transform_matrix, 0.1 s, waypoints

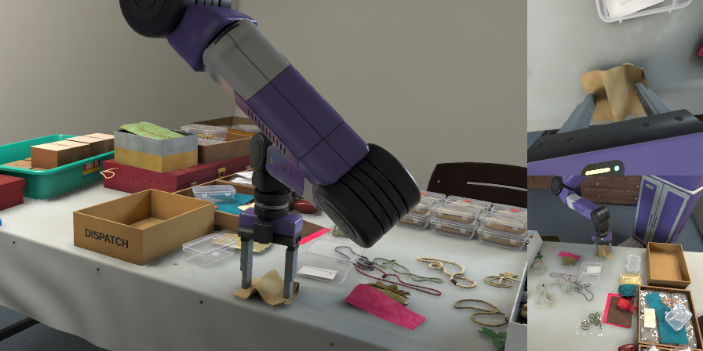R 506 133 14, 0 0 -100, 78 -63 0, 74. Camera 212 -855 474, 26 94 -23, 97 -26 5
matrix: 0.627 0.779 0.001 0.506 0.779 -0.627 0.000 0.133 0.001 0.000 -1.000 0.014; gripper: 0.074

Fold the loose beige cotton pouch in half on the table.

matrix: 0.630 0.776 -0.002 0.512 0.776 -0.630 -0.003 0.128 -0.003 0.000 -1.000 0.011; gripper: 0.066
